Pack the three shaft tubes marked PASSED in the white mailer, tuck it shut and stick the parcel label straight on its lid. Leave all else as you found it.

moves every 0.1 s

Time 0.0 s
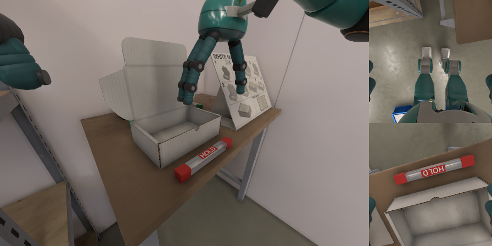C525 R512511315500600500412500452126t500425646i512574647m488574647e583477321 L456499261500600500588500548126t500575645i512426647m488426647e387460240 E471525

Rt500501500i500499500m500499500 Lt500499500i500501500m500501500
R495497495t500509500i500491500m500491500e496493502 Lt500491500i500509500m500509500
R488491487t500512500i500488500m500488500e488483506 Lt500488500i500512500m500512500
R480485478t500511500i500489500m500489500e479473509 Lt500489500i500511500m500511500
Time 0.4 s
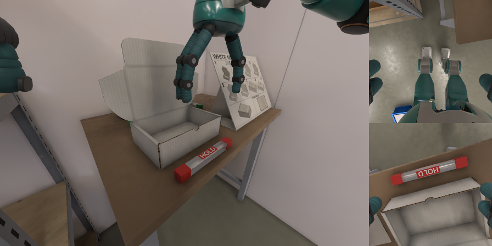C525 R509509311500600501412500452111t500435646i512563647m488563647e580474322 L456499261500600500588500548112t500565646i512436647m488436647e387460240 E471525

R474482471t500508499i500490499m500490499e470467511 Lt500492500i500511500m500511500
R471478469t500506500i500489500m500489500e465462509 Lt500493500i500511500m500511500
R472479469t500506500i500489500m500489500e464464506 Lt500494500i500511500m500511500
R476481473t500506500i500488500m500488500e467473503 Lt500494500i500511500m500511500
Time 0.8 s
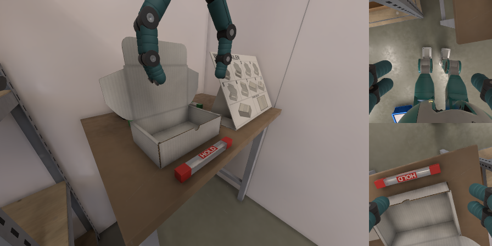C525 R497500298500600501412501452091t500443646i512551647m488551647e566459326 L456499261500600500588500548091t500557646i512449647m488449647e387460240 E471525

R481487479t500507500i500489500m500489500 Lt500494500i500511500m500511500
R488492488t500508500i500489500m500489500 Lt500493500i500511500m500511500
R495497495t500508500i500488500m500488500 Lt500492500i500511500m500511500
Rt500509500i500488500m500488500 Lt500491500i500512500m500512500
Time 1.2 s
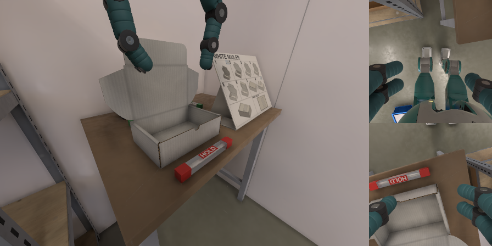C525 R493497294500600501412500452068t500452646i512537647m488537647e558455326 L456499261500600500588500548069t500548646i512462647m488462647e387460240 E471525

Rt500509500i500489500m500489500 Lt500491500i500512500m500512500
Rt500509500i500495500m500495500 Lt500491500i500505500m500505500
Rt500511500i500496500m500496500 Lt500490500i500505500m500505500
Rt500512500 Lt500489500
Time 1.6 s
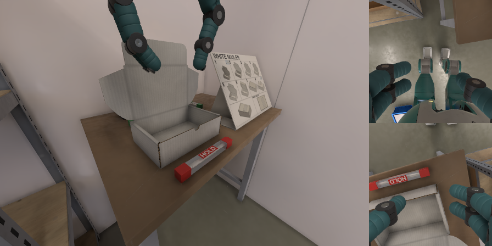C525 R493497294500600500412500452048t500464646i512529647m488529647e558455326 L456499261500600500588500548049t500537646i512470647m488470647e387460240 E471525

Rt500505499i500494499m500494499 Lt500498499i500504499m500504499 B500497502
Rt500502500i500499500m500499500 Lt500490498i500509498m500509498 B501494506
R501500501t500502500 Lt500497499i500501499m500501499 B502490509
Rt500503500 Lt500489498i500505499m500505499 B502487512
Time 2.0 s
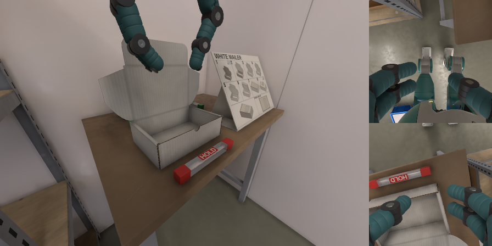C525 R493497294500600501412500452041t500469646i512527647m488527647e558455326 L456499261500600500588500548036t500529645i512476646m488476646e387460241 E471525

Ri500501500m500501500 Lt500500501i500496501m500496501 B502483514
Lt500501501 B503480517
B504478520
B504475522
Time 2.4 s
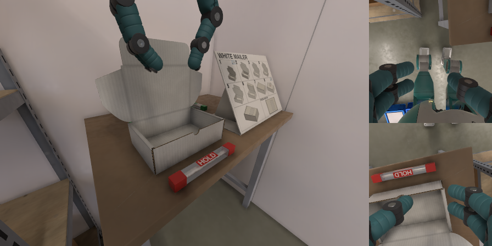C525 R493497294500600501412500452040t500471645i512528647m488528647e558455325 L456499261500600500588500548039t500529646i512473647m488473647e386460241 E471525

B505472524
B505470527
B506468529
B506466530
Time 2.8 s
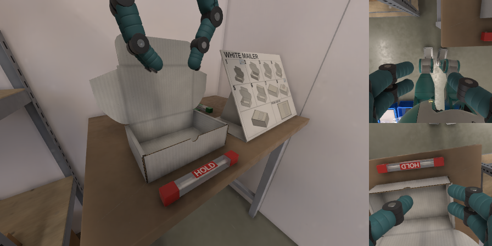C525 R493497294500600501412500452040t500471645i512528647m488528647e558455325 L456499261500600500588500548039t500529646i512473647m488473647e386460241 E471525

B506464531
B506463533
B507462534
B507461535
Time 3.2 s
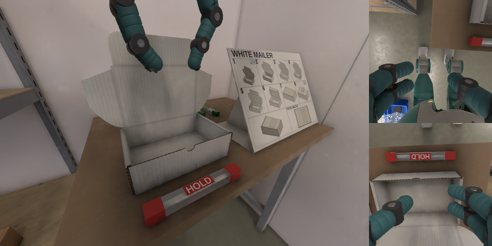C525 R493497294500600501412500452040t500471645i512528647m488528647e558455325 L456499261500600500588500548039t500529646i512473647m488473647e386460241 E471525

B507461535
B507461535
B507461535
B507461534
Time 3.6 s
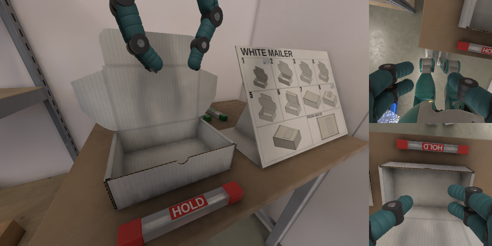C525 R493497294500600500412500452040t500471645i512528647m488528647e558455324 L456499261500600500588500548039t500529646i512473647m488473647e386460241 E471525

B507462534
B507463533
B506464532
B505466530
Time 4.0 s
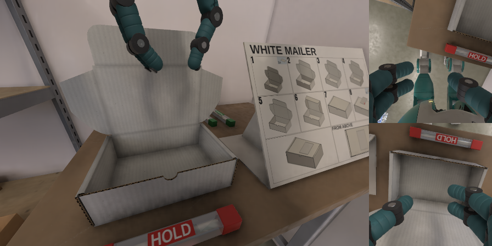C525 R493497294500600500412500452040t500471645i512528647m488528647e558455325 L456499261500600500588500548039t500529646i512473647m488473647e386460241 E471525

B505468529
B505470527
B505472524
B505475522
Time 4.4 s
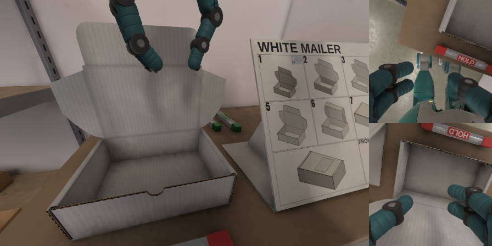C525 R493497294500600500412500452040t500471645i512528647m488528647e558455325 L456499261500600500588500548039t500529646i512473647m488473647e386460240 E471525

B504478520
B503480518
B502484514
B502487511
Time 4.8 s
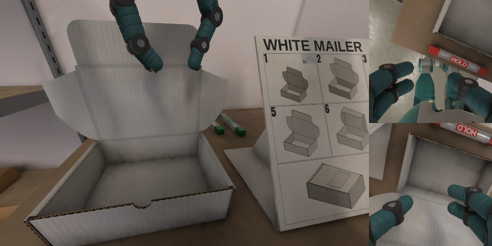C525 R493497294500600500412500452040t500471645i512528647m488528647e558455326 L456499261500600500588500548039t500529646i512473647m488473647e387460240 E471525

B501490508
B501493506
hold
hold
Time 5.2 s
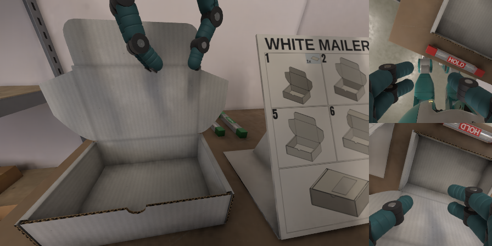C525 R493497294500600500412500452040t500471645i512528647m488528647e558455326 L456499261500600500588500548039t500529646i512473647m488473647e387460240 E471525

hold
E505503
E525516
E552533
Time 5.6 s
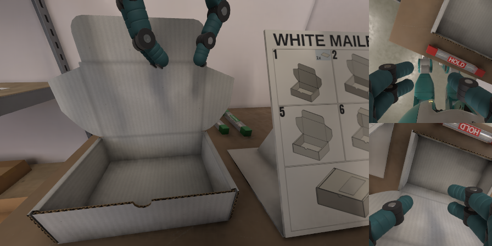C527 R496496294500600500410500456040t500471645i512528647m488528647e563454323 L458498263500600500590500544039t500529646i512473647m488473647e388459246 E474527

E571545
E569544
E547530
hold
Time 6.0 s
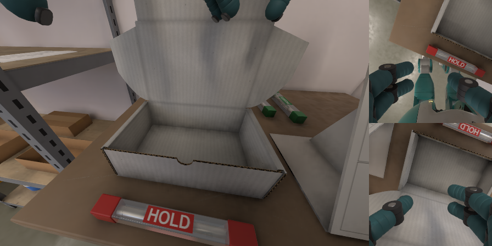C536 R512493293500600500402500480040t500471645i512528647m488528647e584451305 L468495272500600500598500520039t500529646i512473647m488473647e396456273 E488536

hold
hold
hold
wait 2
R508489503496500496500e504484496 L494500501500503500500e492493494
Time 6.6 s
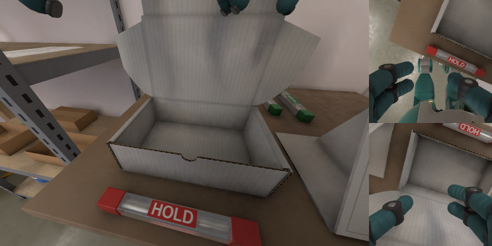C537 R514493293500600500402500483040t500471645i512528647m488528647e587450302 L469494273500600500598500517039t500529646i512473647m488473647e397455276 E490537

R518476506493501493500e508468490 L487499502500506500500e484487488
R526463508492502492500e514460484 L482498502500509500500e479485483
R533457509491503492500e517458479 L478499503500512500500e477488480
R540458514491504492500e519458474 L474498504500514500500e475494478
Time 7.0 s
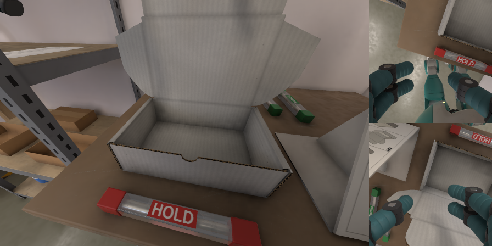C537 R525479295511599489402509485040t500471645i512528647m488528647e592435296 L462494274500600500600500504039t500529646i512473647m488473647e389450270 E490537

R544468521491505492500e519465474 L472499504500515500500e475501478
R545485530492505492500e515479480 L470499505500515500500
R544502536493506493500e509488487 L470499505500516500500
R538520539494506494500e503495495 L471499505500516500500
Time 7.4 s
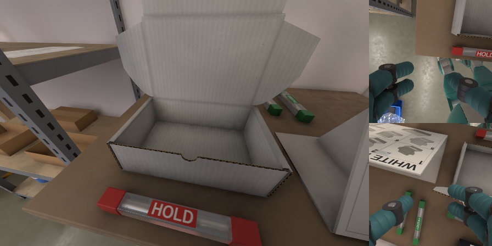C537 R544471307519595475402517491040t500471645i512528647m488528647e599424287 L449493276500600500598500482039t500529646i512473647m488473647e378451259 E490537

R531533540495506495500e498508506 L472499505500515500500
R524542539496505495500e495516513 L475499504500513501500
R520547538497505496500 L479499503500511501500
R517550538498505497500 L484499503500508500500
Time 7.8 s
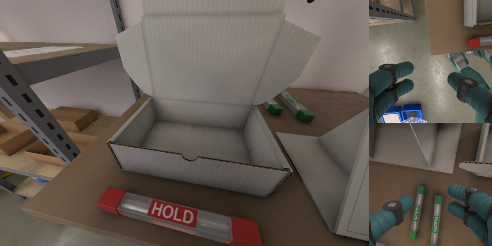C537 R556487323522591466403523498040t500471645i512528647m488528647e597430291 L439493278500600500593500463039t500529646i512473647m488473647e371451250 E490537

R515552537498505498500 L487500502500506500500
R511553535499504498500 L493500501
R508554533499504499500e479529519
R506555531500505500500e477530518
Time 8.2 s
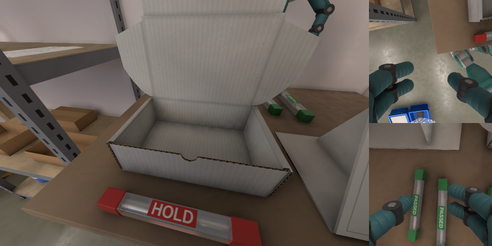C537 R562508338521590461403525504040t500471645i512528647m488528647e589442299 L435493278500600500591500458039t500529646i512473647m488473647e370452247 E490537

R505553528500505501500
R503546521501505502500 L500500500
R501536513502504503500
R500520506
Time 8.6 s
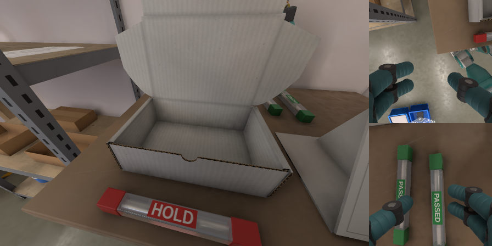C537 R563527347516590460403522512040t500471645i512528647m488528647e582455304 L435493278500600500591500458039t500529646i512473647m488473647e370452247 E490537

R500508502501501501500
hold
hold
hold
hold
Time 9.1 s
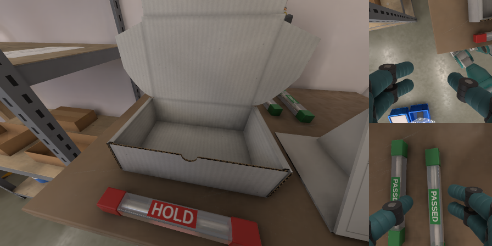C537 R563529347515591460403521513040t500471645i512528647m488528647e582456304 L435493279500600500591500458039t500529646i512473647m488473647e370452247 E490537

R502509498501500506500
R504519497502500512500
R505527496502501514500
R503529496502501513500
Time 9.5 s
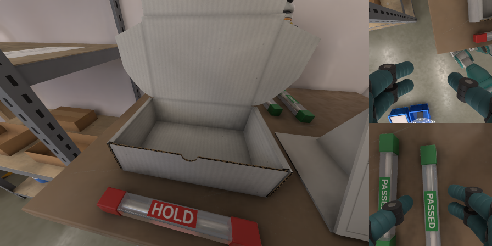C537 R564536346502593462401508513040t500471645i512528647m488528647e588459302 L435493278500600500591500458039t500529646i512473647m488473647e370452247 E490537

R501527497501500508500e507512497
R500521498
R499512499
hold
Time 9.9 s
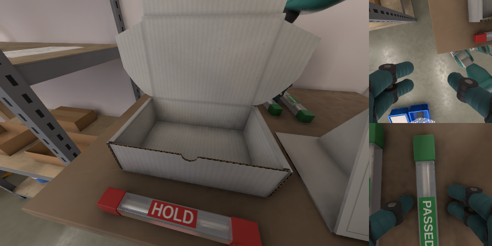C537 R564545345495593463401500513040t500471645i512528647m488528647e590464301 L435493278500600500591500458039t500529646i512473647m488473647e370452247 E490537

hold
hold
Rt500505500i500495500m500495500
hold
Rt500505500i500495500m500495500
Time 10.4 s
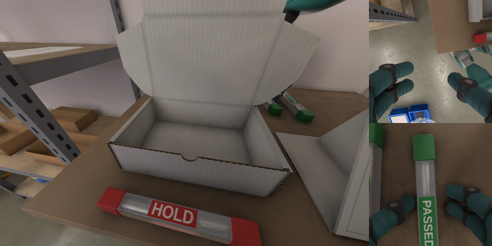C537 R564545345495593463401500513034t500474645i512525647m488525647e590464301 L435493279500600500591500458039t500529646i512473647m488473647e370452247 E490537

Rt500505500i500495500m500495500
Rt500505500i500495500m500495500
Rt500499500i500495500m500495500
Rt500498500i500495500m500495500
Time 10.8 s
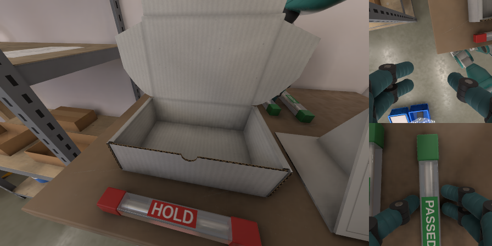C537 R564545345496593463401501513024t500478646i512519647m488520647e590464301 L435493278500600500591500458039t500529646i512473647m488473647e370452247 E490537

Ri500495500m500495500
Ri500499500m500495500
Rm500495500
Rm500495500
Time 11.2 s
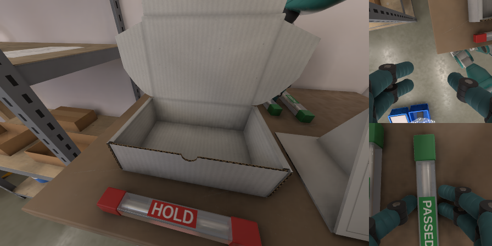C537 R564545345496593463401501513023t500476646i512517647m488515647e590464301 L435493278500600500591500458039t500529646i512473647m488473647e370452247 E490537

Rt500507498i500494498m500496498
Rt500514495i500488496m500491496
Rt500521492i500484494m500486494
Rt500515495i500490496m500489496
R500500500i500489496
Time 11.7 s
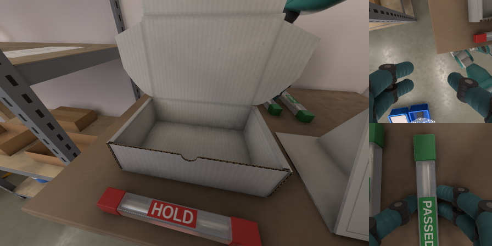C537 R564545345496593463401501513019t500478645i512514646m488514646e590464301 L435493278500600500591500458039t500529646i512473647m488473647e370452247 E490537

R500495500
R500485499501499501500
R499473500501497501500
R499463501502496501500t500515495m500488495
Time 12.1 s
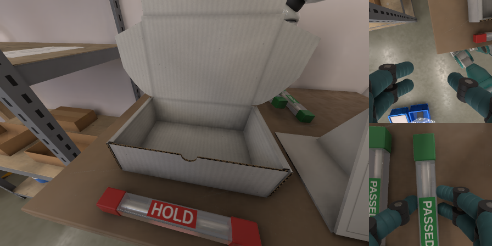C537 R564537345496593464401500510019t500478645i512514646m488514646e592460300 L435493278500600500591500458039t500529646i512473647m488473647e370451247 E490537

R497454500502494500500t500517493i500487495m500486494
R495444498503493500500t500519492i500485494m500485493e508469493
R492440496504492500500t500520492m500484493e506466493
R488440495504491500500e503469493
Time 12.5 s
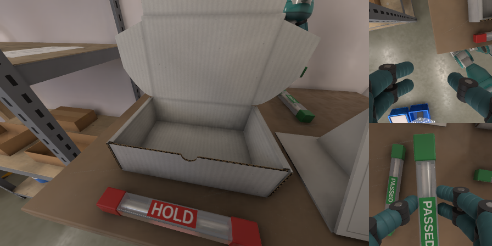C537 R562514344499595469400499500018t500479645i512514646m488514646e595448297 L435493279500600500591500458039t500529646i512473647m488473647e370451247 E490537

R484441492503489499500i500484494e499470493
R481441488504488498500e498471493
R478443484504488497500e497472492
R475447480505487497500e494473494
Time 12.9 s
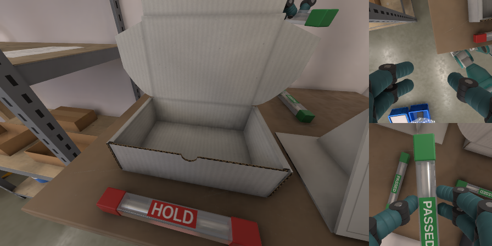C537 R553489339507597476402503482018t500479645i512514646m488514646e595435294 L435493279500600500591500458039t500529646i512473647m488473647e370451247 E490537

R471452475505486496500
R469456470505486495500
R466460465506485494500e487474495
R463465461506484494500e482467492 Le500498499
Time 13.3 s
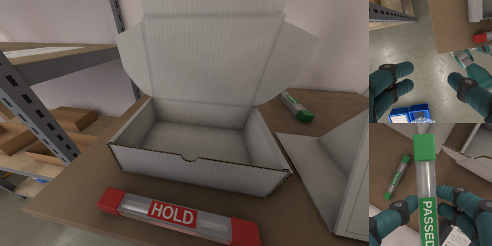C537 R540471325519597488409513462018t500479645i512514646m488514646e591425292 L435493278500600500591500458039t500529646i512473647m488473647e370452247 E490537

R462472457506483493500e477462489
R462482454506483492500e473466490
R461487452507482492500e470471492
R461500452507481491500e465480498
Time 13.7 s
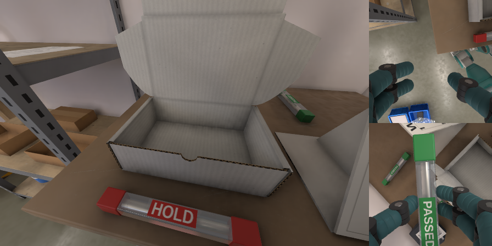C537 R524464306532594504424529441018t500479645i512514646m488514646e580410288 L435492279500600500591500458039t500529646i512473647m488473647e370451247 E490537

R461514455508481491500e457486502
R463527459508480490500e450489503
R469541468507480490500e446498506
R476552478506482491500e446509509
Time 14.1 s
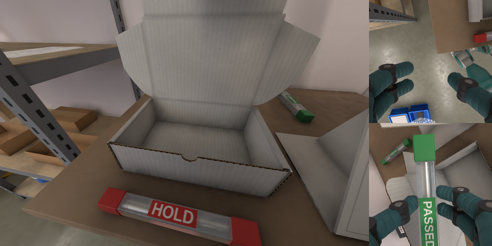C537 R509478291542587526450546427018t500479645i512514646m488514646e558406289 L435493278500600500591500458039t500529646i512473647m488473647e370451247 E490537

R483559489504484492500e450521513
R489560499503486493500e457526513
R494559504501487493500e463530513
R497558506500488493500e469533512
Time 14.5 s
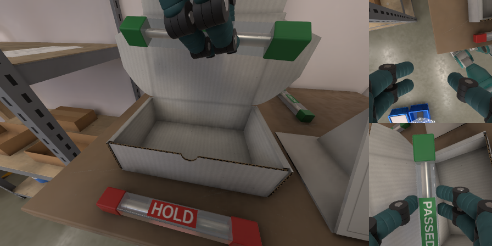C537 R505503291546580538472554421018t500479645i512514646m488514646e539416295 L435492279500600500591500458039t500529646i512473647m488473647e370451247 E490537

R499551506500490494500
R500541504499492495500
R500527501499495497500
R500511501
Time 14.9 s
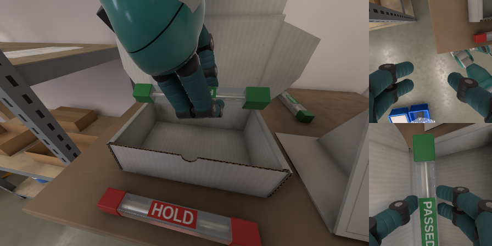C537 R505519293547577542484555418018t500479645i512514646m488514646e530429298 L435493278500600500591500458039t500529646i512473647m488473647e370451247 E490537

R500502500
hold
hold
R501510509
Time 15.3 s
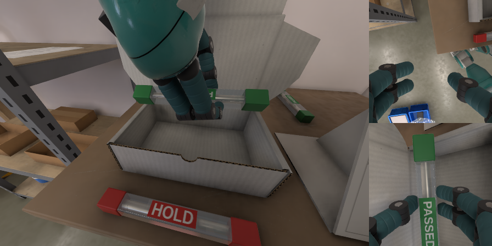C537 R505519293547578542483555418018t500479645i512514646m488514646e529429298 L435493278500600500591500458039t500529646i512473647m488473647e370451247 E490537

R503522518
R506530521
R505531520
R504528516
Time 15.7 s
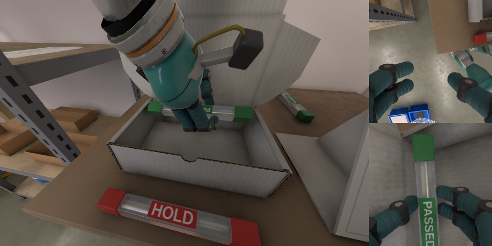C537 R507532302547578542483555418018t500479645i512514646m488514646e531438302 L435493278500600500591500458039t500529646i512473647m488473647e370451247 E490537

R503524511
R502521508
R502519506e497512502
R501512503e497506501
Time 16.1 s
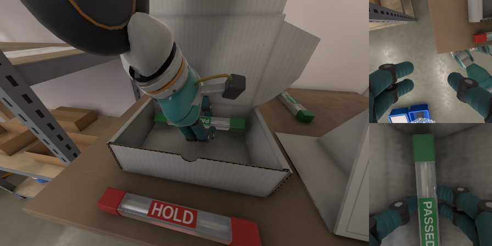C537 R508541305547578542483555418018t500479645i512514646m488514646e530444303 L435493279500600500591500458039t500529646i512473647m488473647e370451247 E490537

hold
hold
R500499500
Rt500515495i500488495m500488495
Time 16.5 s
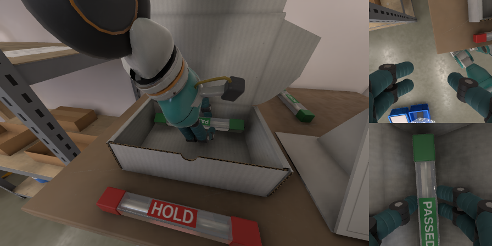C537 R508541305547578542483555418018t500479645i512514646m488514646e530444304 L435492279500600500591500458039t500529646i512473647m488473647e370451247 E490537

R500499500t500505499i500496499m500496499
R500498500t500499500i500501500m500501500
R500497499t500498500i500502500m500502500
R500494498t500497500i500503500m500503500
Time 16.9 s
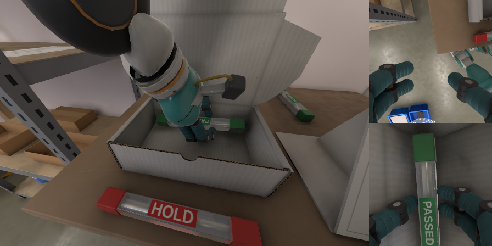C537 R508540305547578542483555418023t500476645i512516647m488517647e530444303 L435492279500600500591500458039t500529646i512473647m488473647e370451247 E490537

R499485494t500497500i500503500m500503500
R498475489t500499500i500506500m500506500
R498469488t500501500i500506500
R498468489499502501500
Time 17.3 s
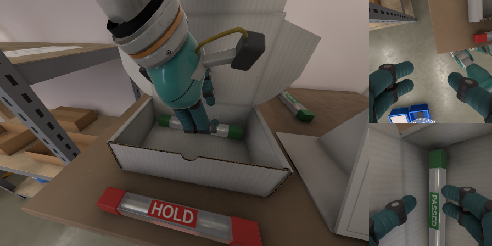C537 R507529301546578542483555418030t500475645i512522647m488522647e531437302 L435492279500600500591500458039t500529646i512473647m488473647e370451247 E490537

R496467490500504502500t500501500
R495466492500505503500e507475493
R495461492500506504500e510471491
R496455492500508505500
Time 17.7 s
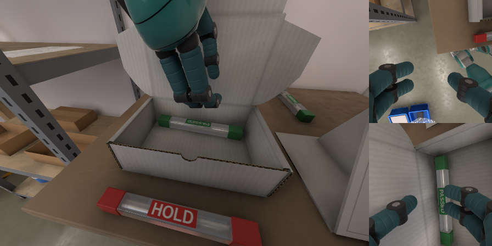C537 R505513297545580539473554420030t500476645i512523647m488523647e535426299 L435493279500600500591500458039t500529646i512473647m488473647e370451247 E490537

R500447491500510506500
R505441492499512508500
R510439494499514509500e541466485
R515441497499516510500e547469483
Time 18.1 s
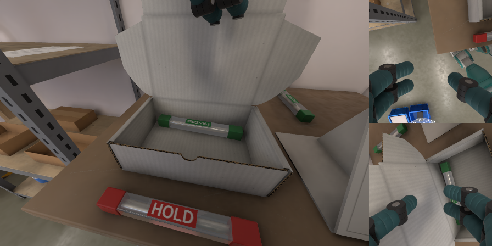C537 R508488293541586530453548426030t500476645i512523647m488523647e549412294 L435493279500600500591500458039t500529646i512473647m488473647e370451247 E490537

R524444501498518511500e555477482
R534450507497520512500e563488483
R545462515496522512500e570499483
R552473522496523512500
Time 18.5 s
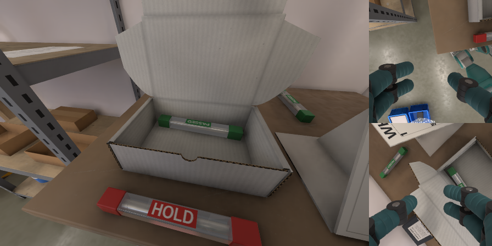C537 R524469297531594515425534443030t500476645i512523647m488523647e576406286 L435493278500600500591500458039t500529646i512473647m488473647e370451247 E490537

R554490526495522510500
R550502528495520509500
R548512531495518508500
R547520532494517507500e535523488
